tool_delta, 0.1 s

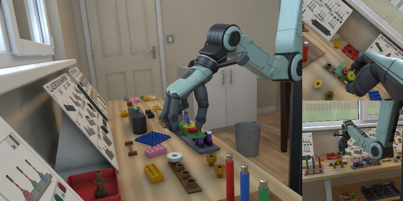R 79 213 602, -3 100 -1, -96 -3 -27, 36, tips 20 29 148, 31 84 149, 8 84 150, -14 51 68. Base. Camera 325, -2 21 98, 100 9 0

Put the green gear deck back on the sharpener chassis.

R478489494501500497485t500506499i500498500m500496499r500500500 B500500500
